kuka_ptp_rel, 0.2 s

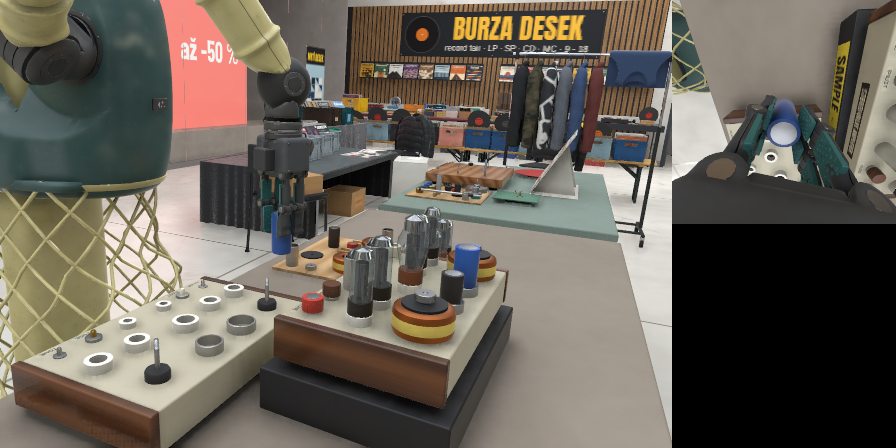R joints 139 33 13 120 -63 -38 -14, 625 -300 181, 0 0 -100, 86 -51 0, 32. Torso joints 722. Base. Camera 941 -1129 409, -25 94 -25, 96 27 4

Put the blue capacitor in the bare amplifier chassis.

PTP_REL {A1 1.71, A2 4.63, A3 -2.56, A4 -1.57, A5 -0.39, A6 -2.21, A7 -4.93}
GRIP(22.6)
SET_torso({t1 0.8})
